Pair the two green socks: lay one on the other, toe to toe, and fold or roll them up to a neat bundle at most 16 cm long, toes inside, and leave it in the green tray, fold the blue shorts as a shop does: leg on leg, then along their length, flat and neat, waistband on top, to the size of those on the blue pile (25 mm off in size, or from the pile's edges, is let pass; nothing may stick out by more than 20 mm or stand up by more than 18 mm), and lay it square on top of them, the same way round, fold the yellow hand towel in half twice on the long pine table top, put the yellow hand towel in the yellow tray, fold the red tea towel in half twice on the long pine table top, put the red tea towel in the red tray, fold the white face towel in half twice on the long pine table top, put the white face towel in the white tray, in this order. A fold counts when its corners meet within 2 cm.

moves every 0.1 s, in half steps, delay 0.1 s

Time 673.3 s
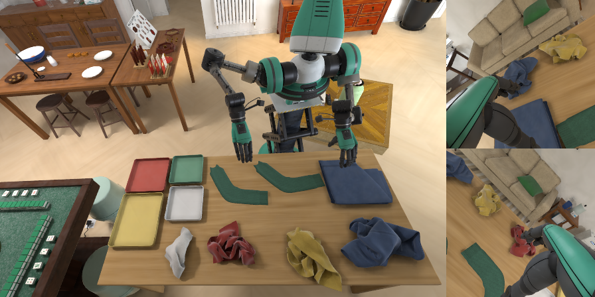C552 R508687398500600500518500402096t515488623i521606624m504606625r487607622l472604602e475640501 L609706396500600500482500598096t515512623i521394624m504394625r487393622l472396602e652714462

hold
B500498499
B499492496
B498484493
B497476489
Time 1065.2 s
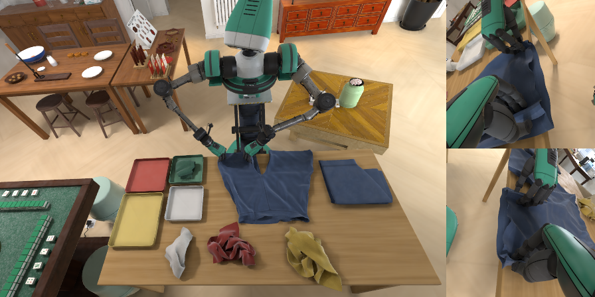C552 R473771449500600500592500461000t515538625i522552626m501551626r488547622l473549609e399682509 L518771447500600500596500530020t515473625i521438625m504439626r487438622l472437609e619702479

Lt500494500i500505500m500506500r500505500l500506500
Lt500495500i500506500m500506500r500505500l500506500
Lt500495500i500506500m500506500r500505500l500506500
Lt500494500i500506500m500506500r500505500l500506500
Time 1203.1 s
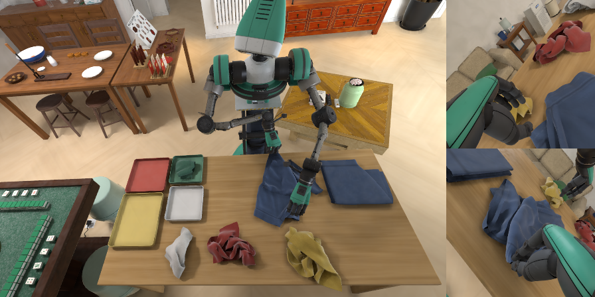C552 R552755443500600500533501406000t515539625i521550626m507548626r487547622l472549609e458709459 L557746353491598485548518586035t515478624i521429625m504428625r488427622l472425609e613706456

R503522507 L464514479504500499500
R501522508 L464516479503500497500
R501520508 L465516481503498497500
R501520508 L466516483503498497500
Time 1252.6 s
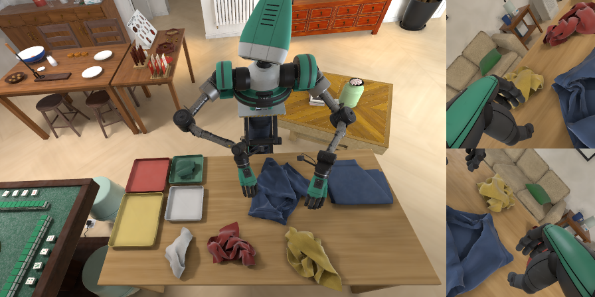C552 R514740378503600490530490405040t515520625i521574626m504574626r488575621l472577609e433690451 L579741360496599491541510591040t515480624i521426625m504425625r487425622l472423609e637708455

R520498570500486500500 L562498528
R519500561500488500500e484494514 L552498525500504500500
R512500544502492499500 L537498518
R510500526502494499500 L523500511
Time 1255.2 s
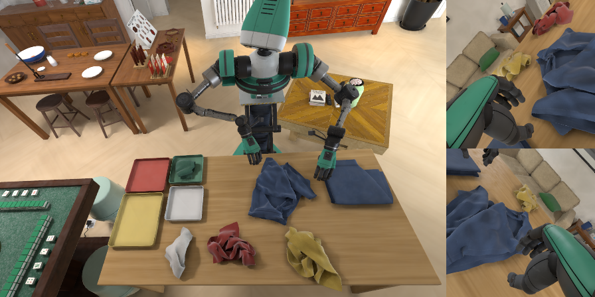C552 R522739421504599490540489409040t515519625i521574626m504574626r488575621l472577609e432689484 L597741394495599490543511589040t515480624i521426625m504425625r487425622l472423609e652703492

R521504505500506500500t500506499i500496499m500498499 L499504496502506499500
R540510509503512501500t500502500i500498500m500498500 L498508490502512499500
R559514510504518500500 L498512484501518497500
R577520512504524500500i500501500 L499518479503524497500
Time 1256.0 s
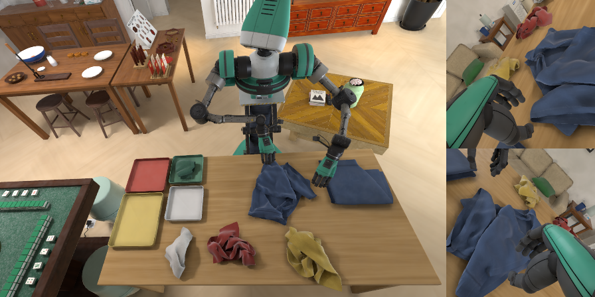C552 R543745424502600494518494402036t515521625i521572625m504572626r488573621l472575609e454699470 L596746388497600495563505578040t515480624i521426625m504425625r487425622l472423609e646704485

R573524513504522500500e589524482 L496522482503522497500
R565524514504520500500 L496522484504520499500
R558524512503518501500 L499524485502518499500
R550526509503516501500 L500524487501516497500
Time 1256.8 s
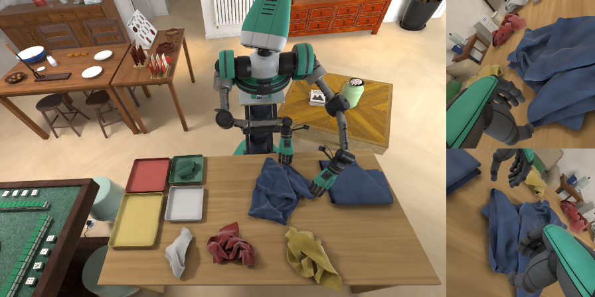C552 R568756428500600500492500400036t515521625i521572625m504572626r488573621l472575609e485708466 L595756382499600500582501558040t515480624i521426625m504425625r487425622l472423609e634705474

R505526502 L498524501
R501526502 L500524500
R498526501500500500500e501502502 L500524500
R500526500 L500526500
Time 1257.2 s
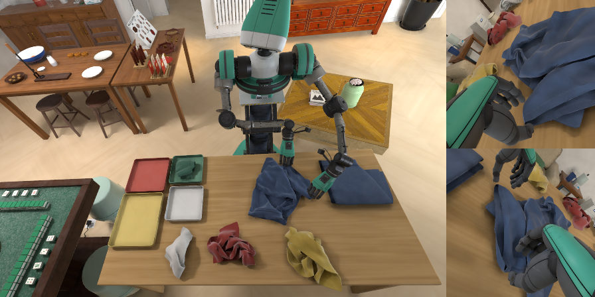C552 R570762429500600500490500401036t515521625i521572625m504572626r488573621l472575609e488710468 L595762381500600500583500556040t515480624i521426625m504425625r487425622l472423609e632706474

R499524498 L498526501
R500526500 L500526500
R501524502 L501526502
R501522502 L501522502
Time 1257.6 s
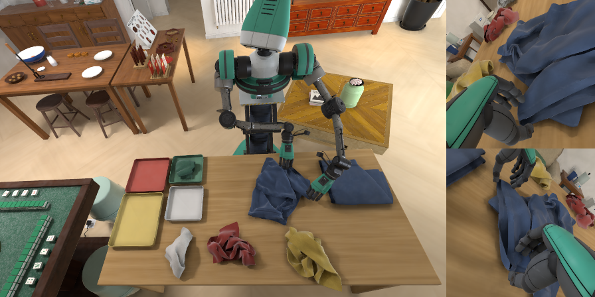C552 R570768429500600500490500401036t515521625i521572625m504572626r488573621l472575609e488711468 L595767381500600500583500556040t515480624i521426625m504425625r487425622l472423609e630708473

R500518500 L500518500
R500512500 L500512500
R498508501 L500508500
Li500499500
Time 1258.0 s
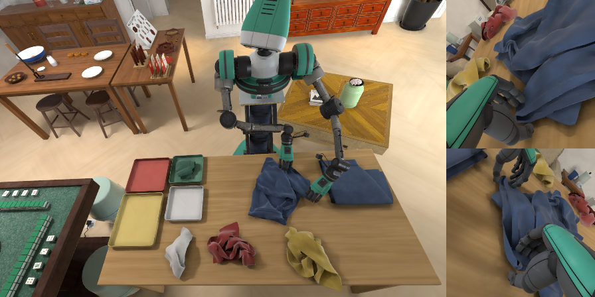C552 R570771429500600500490500401036t515521625i521572625m504572626r488573621l472575609e489713469 L595771381500600500583501556040t515480624i521426625m504425625r487425622l472423609e629709473

hold
hold
Rt500506500i500496500m500495500r500495500l500494500 Lt500495500i500504500m500504500r500505500l500505500
hold
Ri500496500m500495500 Lm500504500r500505500l500505500
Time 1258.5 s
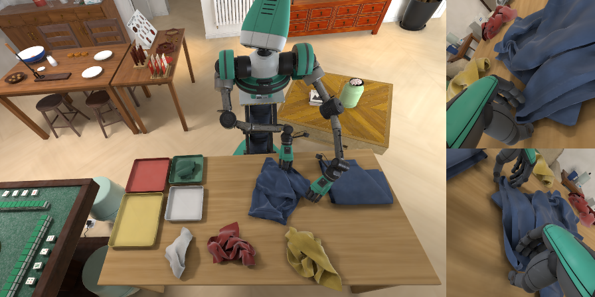C552 R570772429500600500490500401032t515524625i521571625m504571625r488571621l472572609e489713469 L594771381499600499583501556036t515478624i521428625m504427625r487427622l472426609e629709473

R500504500t500505500i500496500m500495500r500495500l500495500 L503506501t500496500i500504500m500504500r500505500l500505500
Rt500505500i500496500m500495500l500495500 Lt500496500i500504500m500504500r500505500l500505500
Ri500496500m500495500r500496500l500495500 Lt499496500m500504500r500505500l500505500
Rt500505500i500496500m500495500r500495500l500495500 L503506501t499496500i500504500m500504500r500505500l500506500
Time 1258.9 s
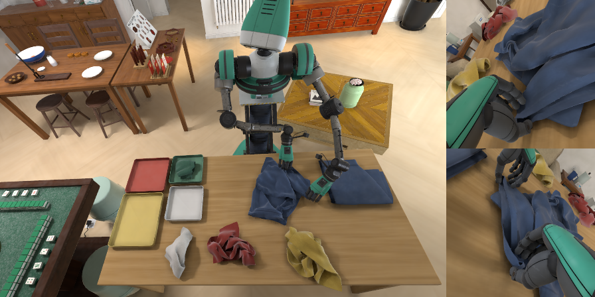C552 R570772428500600499490499401021t515530625i521566625m504565625r488565621l472566609e489713469 L594771381499600499583501556027t516473625i521431625m504432625r487434622l472432609e628709473

R500504500t500505500i500495500m500495500l500495500 Lt500496500i500504500m500504500r500505500l500506500
Rt500505500i500495500m500495500r500495500l500495500 L503506501t500496500i500504500m500504500r500505500l500506500
R500504500t500505500i500495500m500495500r500495500l500495500 L502506499t500496500i500505500m500504500r500505500l501506500
R500504500t500506500i500495500m500495500r500495500l500495500 L500506500t500495500i500505500m500504500r500505500l501506500
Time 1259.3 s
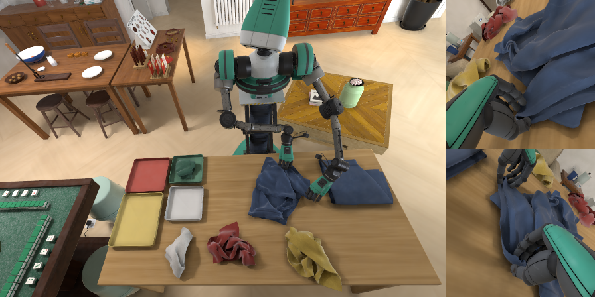C552 R570771428500600499490499401012t515534625i521562626m504560626r488560621l472560609e489713469 L594771381499600499583501556019t515469625i521433625m504437625r487440622l472439609e628709473

R499504498t500506500i500494500m500494500r500495500l500495500 Lt500495500i500505500m500504500r500505500l500506500
Rt500506500i500494500m500494500r500495500l500495500 L501508502t500495500i500506500m500504500r500505500l500506500
R500504500t500507499i500493499m500494499r500495500l500495500 Lt500495500i500506500m500504500r500505500l500506500
R500506500t500507499i500493499m500494499r500495500l500495500 L502508499t500495500i500506500m500505501r500506500l500506500
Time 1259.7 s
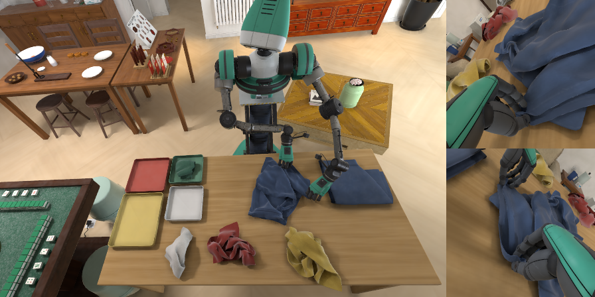C552 R570771428500600499490499401002t515539625i521557626m504555626r488554622l472554609e489713469 L593771381499600499583501556010t515464625i521438626m504441625r487446622l472446610e628709473

Rt500507499i500493499m500494499r500495500l501496500 L502508499t500494499i500507499m500505500r500506500
R500506500t500503498i499498499m500498499r500495500 Lt500494500i500508499m500505500r500505500
Rt501518493i499491496m501495497 Lt500494499i500507499m500506499
Rt503531486i498484493m501491495 Lt500494500i500502500m500506500
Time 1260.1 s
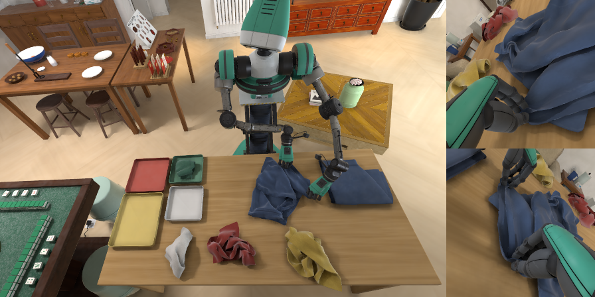C552 R570771427500600500490500401000t515539626i521554626m504553626r488549622l473549609e489713469 L593771380499600499583501556000t515460625i521442626m504446626r487452622l472451610e627709472

Rt505540480i498479490m501488494 Lt500493499i500501499m500506499
Lt501492497i499507498m500503498
Lt503476491i499516495m500508496
Lt504464483i498523492m501512494
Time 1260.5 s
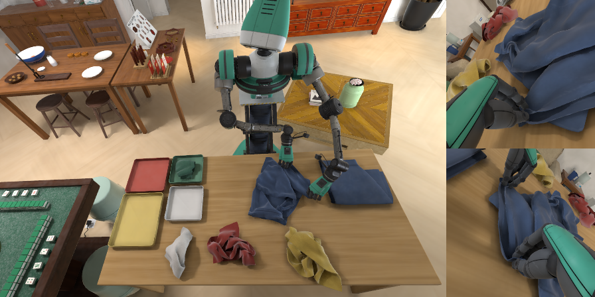C552 R570771428500600500490500401000t516542625i522554626m504552626r488547622l473549609e489713469 L593771380499600499583501556000t514458625i521443626m504448626r487453622l472451609e627709472

Lt505462481i498523491m501513494
Li497522490
Lt505465481
Li497523489m503512494
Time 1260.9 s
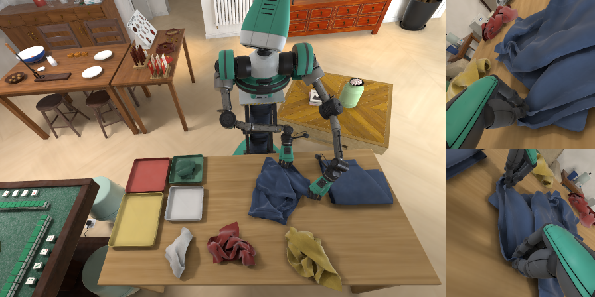C552 R570771428500600500490500401000t516542625i522555626m503552626r488547622l473549609e489713469 L593771380499600499583501556000t513451624i522446627m501450626r487453622l472451609e627708472

hold
R500504500 L501508504
R501502502 L502504506502500499500t506467482
R500498504 L503500509502498499500
R499494509 L505492513502494499500
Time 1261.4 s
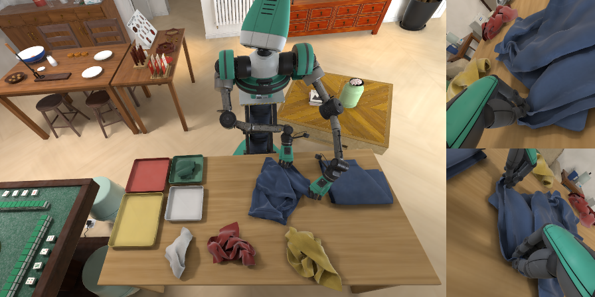C552 R570771428500600500490500401000t516542625i522555626m503552625r488547622l473549609e489713469 L594771381500600500582501557000t514451624i523446627m501450627r487453622l472451609e628709473

R498490511 L507484519500492500500
R499486515 L507478523500492500500
R497482516 L508474522500490500500
R497482516 L508472522500490500500
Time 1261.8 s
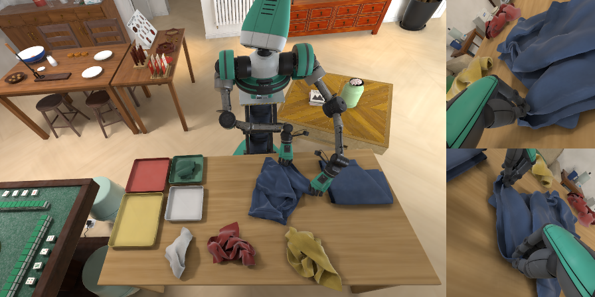C552 R570769430500600500490500401000t516543625i522555626m504551625r488547622l473549609e488713469 L595767385500600500579500561000t514451624i523446627m501450627r487453622l472451609e634709477

R497482516i497478490 L508472522500490500500
R497482516e496494495 L507474523500490500500
R499484513e496492495 L508476521500492500500e530488519
R500488513m501490495 L507480519501494502500
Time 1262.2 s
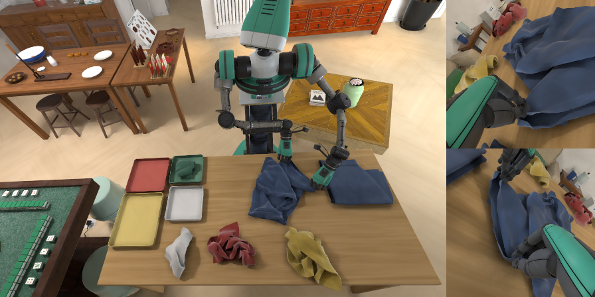C552 R569765434500600500490500401000t516544625i523555626m504551625r488547622l473549609e486712469 L597762389500600499574500567000t514451624i523446627m501450627r487453622l472451609e641709483

R499490509 L505484513501494502500
R498494507 L501490508
R499496503 L501494504
Rt504535481
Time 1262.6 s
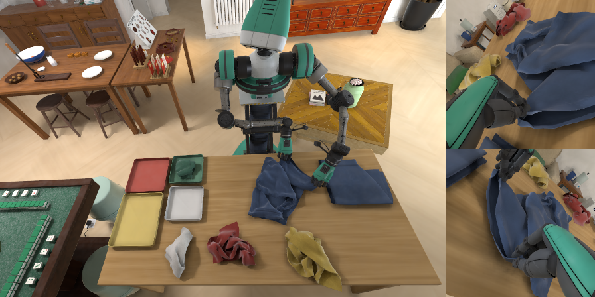C552 R569764435500600500490500401000t516544625i523555626m503550625r488547622l473549609e486712469 L598759392499600500572501570000t514451624i523446627m501450627r487453622l472451609e645707485

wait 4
R501500502
hold
hold
R501498502 L501500502
R500500504 L501500508500498500500
R498500507 L502500516500496500500
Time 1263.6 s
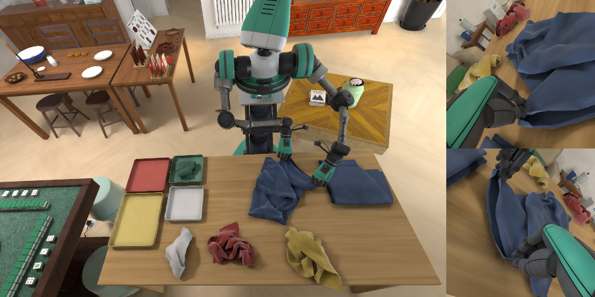C552 R569764436500600500490500401000t516544625i523555626m503550625r488547622l473549609e486712469 L598759392499600500572500569000t514451624i523446627m501450627r487453622l472451609e645707486

R497502514 L504498528500492500500
R495502521 L508498540499488498500
R493504526 L509500552500484500500
R490504529500498500500 L508502561500484500500
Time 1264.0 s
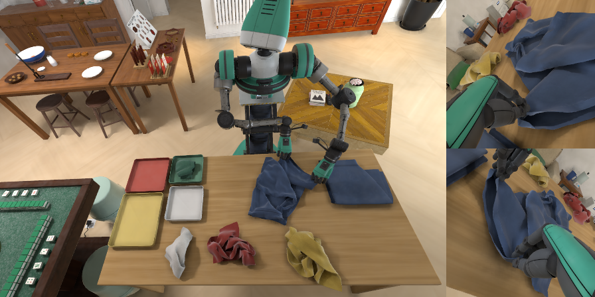C552 R568764438500600500490500401000t516544625i523555626m503550625r488547622l473549609e485713469 L599759397500600500568500573000t514450624i523447627m501450627r487453622l472451609e649706491

R490504531 L509502563500484500500m504513493
R490504529500498500500 L507502559500482500500
R489504528500498500500 L508502557502482499500
R488504526e485500501 L506504557502484499500
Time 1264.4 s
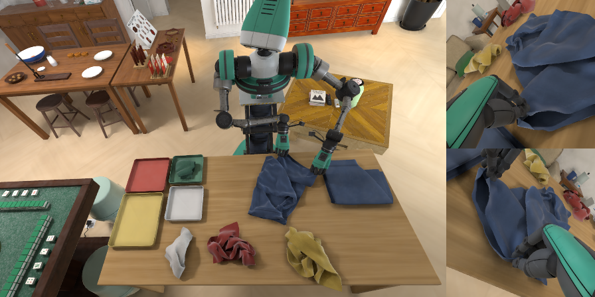C552 R566765444500600500491500400000t516544625i523555626m503550625r488547622l473549609e482714471 L601759410500600499558501582000t514450624i523447627m501449627r487453622l472451609e658703502

R488504526502498499500 L506504555501486502500
R486504525503496501500 L504504552501486502500
R485504523501496502500 L503506552500486500500
R484504521500496500500 L502510551502486499500
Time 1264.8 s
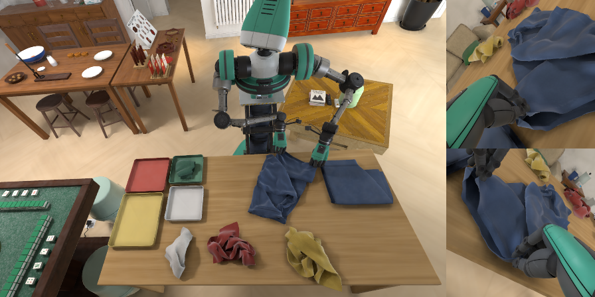C552 R564766450500600501493501400000t516544625i523555626m503550625r488547622l473549609e479715471 L602760422499600500548501588000t514449623i523447626m501450627r487453622l472451609e663697510

R482504520500496500500 L501512549502486499500
R481504518500496500500 L500514547500486500500
R478504517500496500500 L498516546500488500500
R478504517500496500500 L496516542500488500500
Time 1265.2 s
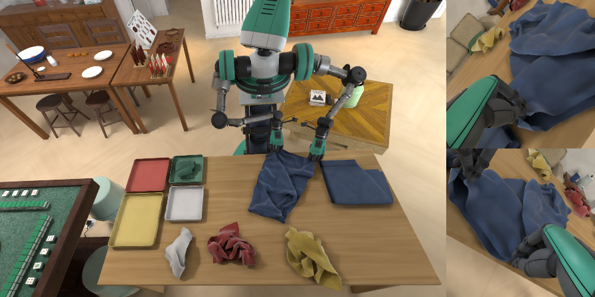C552 R560767454500600500496500400000t516544625i523555626m503550625r488547622l473549609e475715473 L602763432500600500538500592000t514448623i523447626m501450627r487453622l472451609e667691516

R480502516 L497516537500490500500
R481502513 L498514535500492500500
R479504512 L499512530502492499500
R479504512 L499512526502494499500
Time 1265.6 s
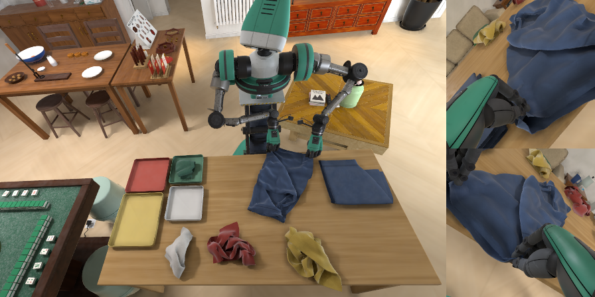C552 R556767457500600500498500400000t516544625i523555626m503550625r488547622l473549609e470716474 L602766441500600499531501595000t514448623i523447626m501450627r487453622l472451609e668688519

R480504510 L498510522500496500500
R486502507e487494499 L497508516
R489500506 L500504511500498500500
R494500502 L500502506
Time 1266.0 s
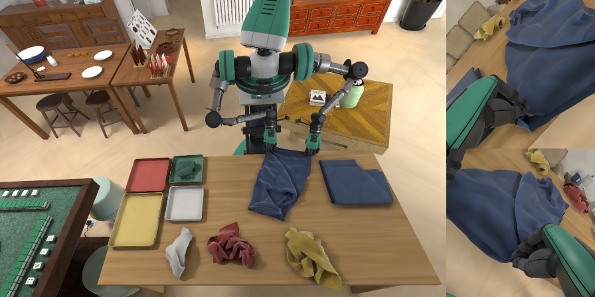C552 R552768459500600500498500400000t516544625i523555626m503550625r488547622l473549609e467715475 L601768445500600500528500596000t514448623i523447626m501450627r487453622l472451609e668687520

hold
R498500501
hold
hold
hold
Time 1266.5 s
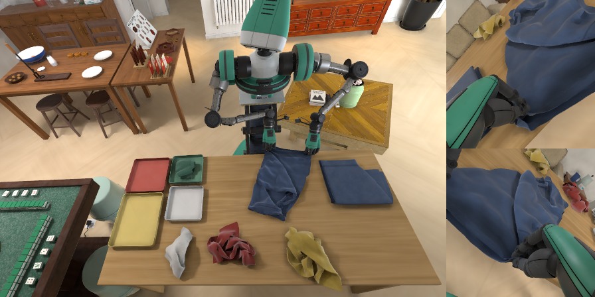C552 R551768459500600500498500400000t516544625i523555626m503550625r488547622l473549609e466715475 L601769446500600500528500596000t514448623i523447626m501450627r487453622l472451609e668687521

hold
L500502500
hold
L500506500
L500508500
L499508498
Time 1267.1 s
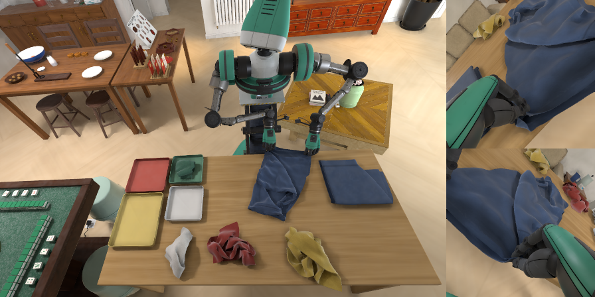C552 R551768459500600500498500400000t516544625i523555626m503550625r488547622l473549609e466715475 L601770446500600500528500596000t514448623i523447626m501450627r487453622l472451609e668687521

L499508498
L499506498
L500504500
hold
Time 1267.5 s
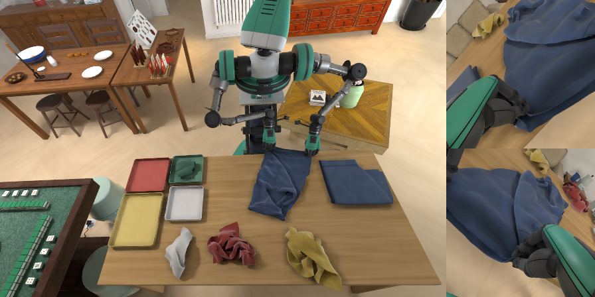C552 R551768459500600500498500400000t516544625i523555626m503550625r488547622l473549609e466715475 L601771446500600500528500596000t514448623i523447626m501450627r487453622l472451609e668689521

hold
Lt505475487i496519492m503509494r500497500l499497500
Lt502499498i498504497m502496498r499489501l498488501
Lt501525503i499484500m502479500r499478501l499476501
Lt502532502i499479499m501478499r499469501l501475500
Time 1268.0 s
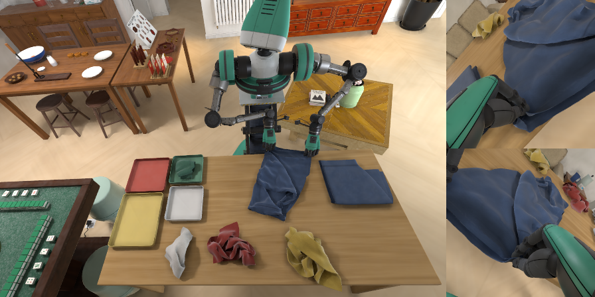C552 R551768459500600500498500400000t516544625i523555626m503550625r488547622l473549609e466715475 L601771446500600500528500596000t514448622i522445627m502446627r487447622l471445610e668689521

Lt503535501i498477498m502481498r501479499
Lt501522499i498485498m503483497l501491499
Lt499510499i499494499m502491499l501495499
Lt499503501i500499501m500497501
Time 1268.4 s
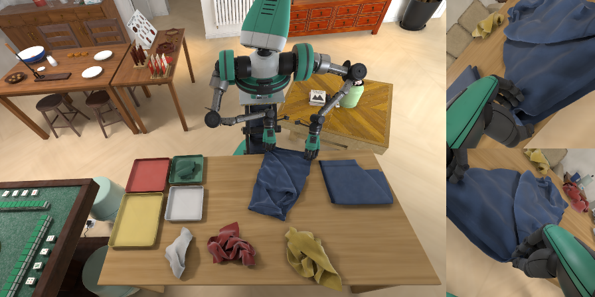C552 R551768459500600500498500400000t516544625i523555626m503550625r488547622l473549609e466715475 L601771446500600500528500596046t516483624i520422624m505422624r487422622l472422610e668689521

Li501501501m499502501
Lm499503501
Lt500499500
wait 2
L501498502
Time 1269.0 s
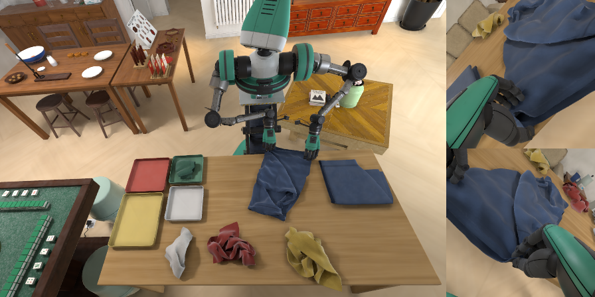C552 R551768459500600500498500400000t516544625i523555626m503550625r488547622l473549609e466715475 L601771446500600500528500596047t515484625i521422625m504422625r488422622l473420609e668689521

L502494506
L506488511
L509482514
L507476514
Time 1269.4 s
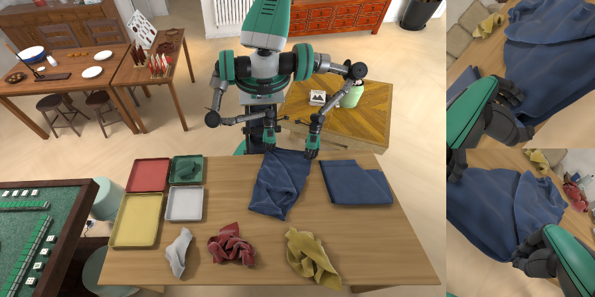C552 R551768459500600500498500400000t516544625i523555626m503550625r488547622l473549609e466715475 L602770447500600500528500596046t515484625i521422625m504423625r488422622l473420609e668687521

L506472515
L506468511
L504468505
L502466499
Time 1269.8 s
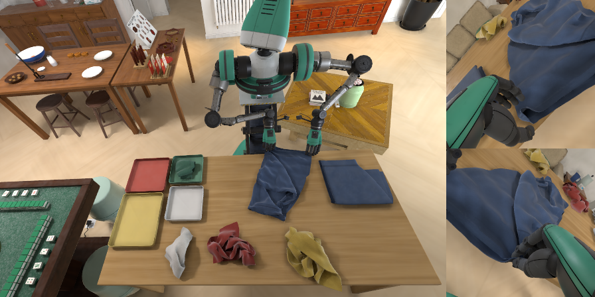C552 R551768459500600500498500400000t516544625i523555626m503550625r488547622l473549609e466715475 L604764450500600500527500596046t515484625i521422625m504423625r488422622l473420609e670677520

L500466496
L499466492
L500468489
L500470487
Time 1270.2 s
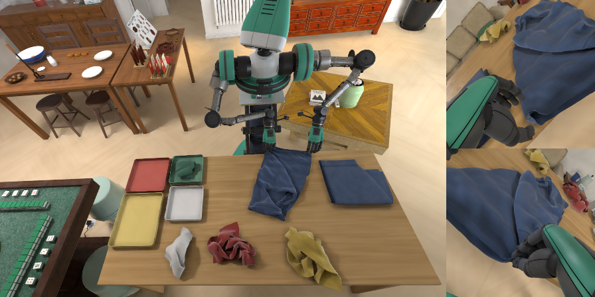C552 R551768459500600500498500400000t516544625i523555626m503550625r488547622l473549609e466715475 L604757449500600500528500596046t515484625i521422625m504423625r488422622l473420609e671670519

L498474488
L497482491
L498488494
hold
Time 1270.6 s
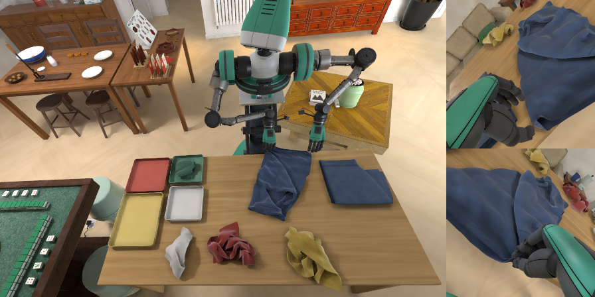C552 R551768459500600500498500400000t516544625i523555626m503550625r488547622l473549609e466715475 L603752446500600500528500596046t515484625i521422625m504423625r488422622l473420609e671668519

hold
L500500500
hold
L499500498t500497500i500503500m500503500r500503500l500503500
L497496493t500495500i500502500m500501500
L495492487500502500500t500487498i499506499m500504499
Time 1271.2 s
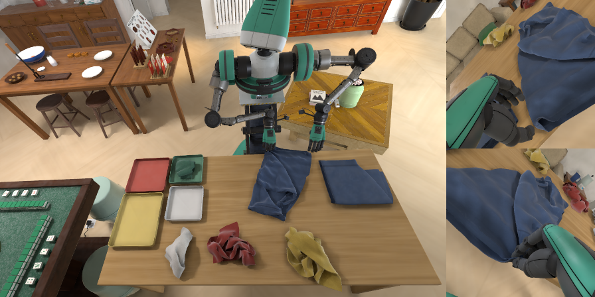C552 R551768459500600500498500400000t516544625i523555626m503550625r488547622l473549609e466715475 L603751446500600500528500596046t515483625i521423625m504423625r488423622l473421609e671668519

L488486474498506501500t500497500i500502500m500501500
L481482460496508501500t500502500
L474476448496510500500
L467474440496512500500i500499500e478598474
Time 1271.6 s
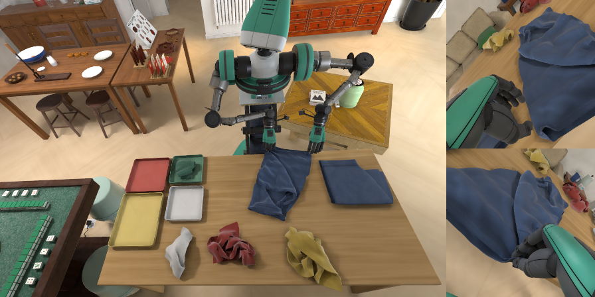C552 R551768459500600500498500400000t516544625i523555626m503550625r488547622l473549609e466715475 L601749440499600499531501595036t515477624i521426625m504426625r488425622l473423609e670677519

L461476440496512501500
L456478444496512501500
L451484450496512501500
L450490452496512501500
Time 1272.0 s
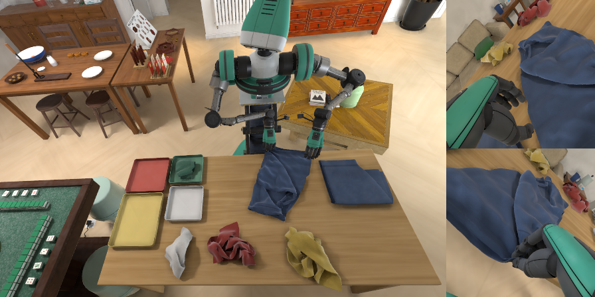C552 R551768459500600500498500400000t516544625i523555626m503550625r488547622l473549609e466715475 L593744428498600497539504592040t515480624i521426625m504425625r488425622l473423609e664696512

L446494458496512501500
L443498462496512501500
L439500463496512501500
L437498462496512501500
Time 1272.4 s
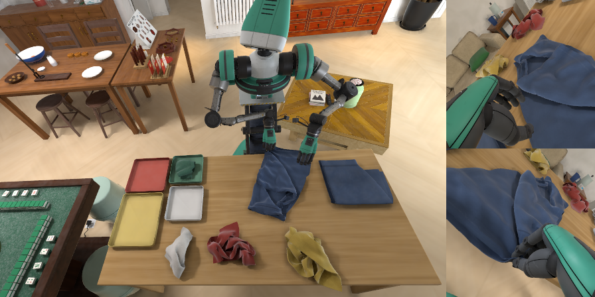C552 R551768459500600500498500400000t516544625i523555626m503550625r488547622l473549609e466715475 L581743418497600495547506588040t515481624i521426625m504425625r488425622l473423609e654708501

L433500463496512501500
L432502466496510501500
L431502468498508501500
L430502473499508503500
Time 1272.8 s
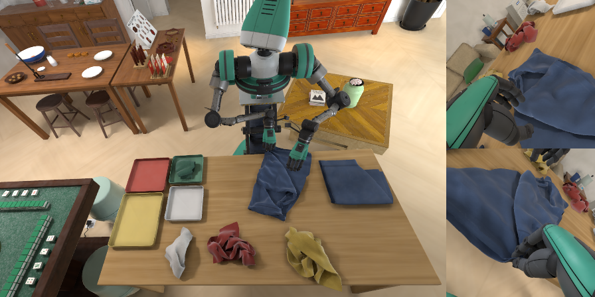C552 R551768459500600500498500400000t516544625i523555626m503550625r488547622l473549609e466715475 L567743410496600493555508583040t515481624i521426625m504425625r488425622l473423609e643714490

L430502477498506501500
L429502482
L427506487
L428508491
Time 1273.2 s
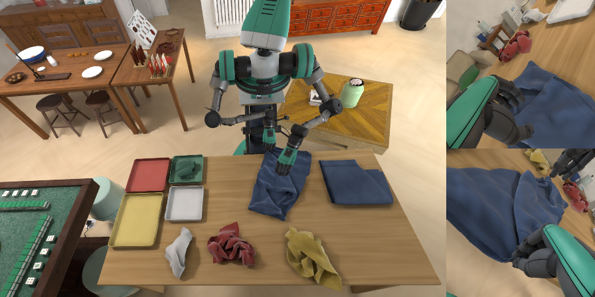C552 R551768459500600500498500400000t516544625i523555626m503550625r488547622l473549609e466715475 L552744405495600494558508581040t515481624i521426625m504425625r488425622l473423609e631717482

L437510496
L449508500
L464506501
L477504502
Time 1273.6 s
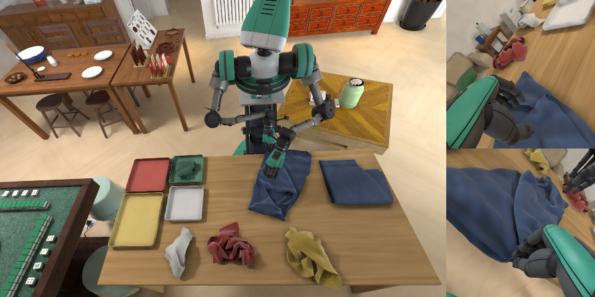C552 R551768459500600500498500400000t516544625i523555626m503550625r488547622l473549609e466715475 L538746404495600493558508581040t515481624i521426625m504425625r488425622l473423609e620718477

hold
L498500501
hold
hold
L497502499t500499500r500503500l500503500
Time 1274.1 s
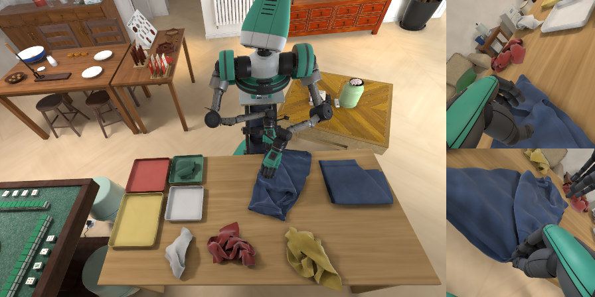C552 R551768459500600500498500400000t516544625i523555626m503550625r488547622l473549609e466715475 L536746404495600493558508581040t515481624i521426625m504425625r488425622l473423609e618719477

L493508498502500499500t500492499i500504500m500502500
L486516497504500499500t500498500i500502500r500502500l500502500
L481522494505498496500t500494499i500503499r500501500l500501500
L478528493505496496500t501487497i500507499m500505499
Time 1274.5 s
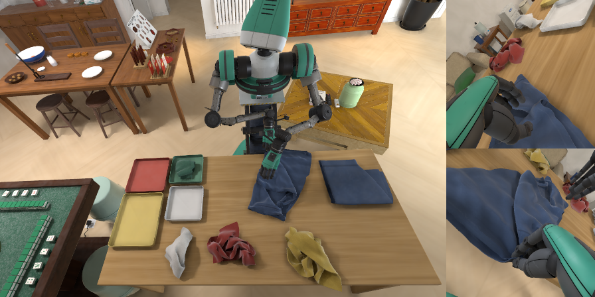C552 R551768459500600500498500400000t516544625i523555626m503550625r488547622l473549609e466715475 L534748404496600494558507581034t515476624i521428625m504427625r488428622l473426609e616719476

L476532494507496495500t500501500i500501500m500501500
L478534493505498496500i500499501
L485532495503498497500t499509502
L493530498
